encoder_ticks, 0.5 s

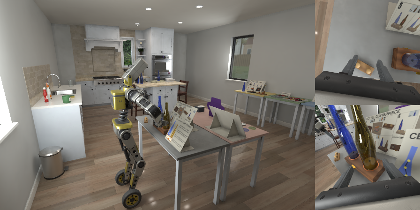R joints 44 79 -100 126 -97 -23 -32, 345 -168 165, 64 71 -29, 75 -67 0, 85. L joints 40 81 -52 126 62 -67 -137, 402 329 197, 39 -2 -92, -7 -100 -1, 55. Torso joints 449. Base. Camera -366 -1578 777, 40 88 -26, 91 -42 0
2546,2951,911,3481,941,1786,1680,85,2502,2970,1451,3480,2748,1282,486,55,449,0,0,2048

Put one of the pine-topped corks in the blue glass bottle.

2546,2951,911,3481,942,1786,1680,85,2342,3083,1336,3437,2607,1558,565,55,449,0,0,2048
